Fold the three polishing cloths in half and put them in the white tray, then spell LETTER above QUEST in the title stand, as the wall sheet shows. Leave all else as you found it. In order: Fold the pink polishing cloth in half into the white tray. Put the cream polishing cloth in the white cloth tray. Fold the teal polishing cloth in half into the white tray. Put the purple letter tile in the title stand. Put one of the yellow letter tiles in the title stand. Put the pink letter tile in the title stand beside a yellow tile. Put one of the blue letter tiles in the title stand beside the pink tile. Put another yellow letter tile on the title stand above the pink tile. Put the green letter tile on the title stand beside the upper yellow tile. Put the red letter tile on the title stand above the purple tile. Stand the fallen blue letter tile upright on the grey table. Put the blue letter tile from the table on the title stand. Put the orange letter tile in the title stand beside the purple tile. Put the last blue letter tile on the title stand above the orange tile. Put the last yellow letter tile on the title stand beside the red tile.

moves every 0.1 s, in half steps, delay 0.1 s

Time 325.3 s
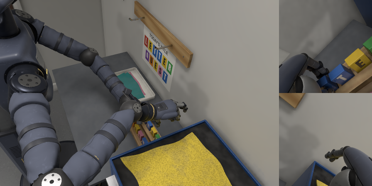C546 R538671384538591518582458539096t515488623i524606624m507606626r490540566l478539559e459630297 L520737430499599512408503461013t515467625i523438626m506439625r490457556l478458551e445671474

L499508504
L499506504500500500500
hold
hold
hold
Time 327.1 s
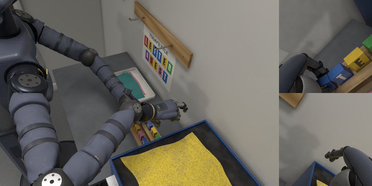C546 R538671384538591518582458539096t515488623i524606624m507606626r490540566l478539559e459630297 L520738430499599511408503461013t516466624i523438625m507439625r490457556l478458551e444671474

hold
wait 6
Lt497485495i499507498m500507498
hold
hold
hold
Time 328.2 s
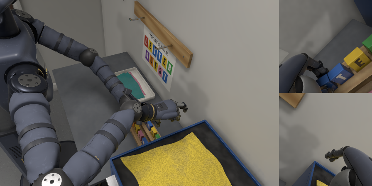C546 R538671384538591518582458539096t515488623i524606624m507606626r490540566l478539559e459630297 L519738430499599511408503461013t515466624i523438625m507439626r490457556l478458551e444671474

hold
hold
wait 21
L500500502500502500500
L500498502498502500500
L500498502496502499500t498486495m499508496
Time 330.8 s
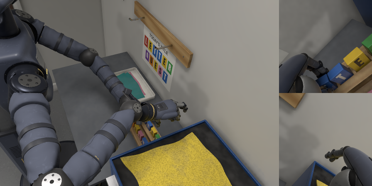C546 R538671384538591518582458539096t515488623i524606624m507606626r490540566l478539559e459630297 L519738430498599511408503462013t514466624i523438625m507438626r490457556l478458551e444671474

L500498502495502497500
L498500500495502497500
L500500500495502497500
L500500500493502497500
L499500502493502497500
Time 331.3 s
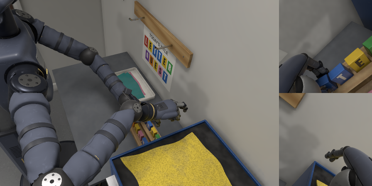C546 R538671384538591518582458539096t515488623i524606624m507606626r490540566l478539559e459630297 L520737430501600507407503463013t514467624i523438625m507439625r490457556l478458551e444672477

L499500502493502497500
L499500502493500496500
L499502502491500496500
L499502502491502496500
L497502503491500496500
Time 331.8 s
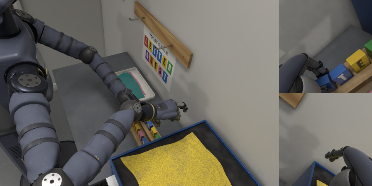C546 R538671384538591518582458539096t515488623i524606624m507606626r490540566l478539559e459630297 L519737430504600499407504464013t514467624i523438625m507439625r490457556l478458551e442673481

L497504505491500496500
L499504504493500497500
L497504505493500497500
L497506505491500496500t500486495
L497508505493500496500
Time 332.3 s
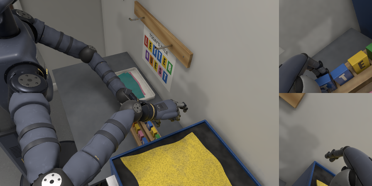C546 R538671384538591518582458539096t515488623i524606624m507606626r490540566l478539559e459630297 L519738430508599491407504464013t514466624i523438625m507439625r490457556l478458551e440675486

L497506505496500499500
L497506505498500500500
hold
hold
hold
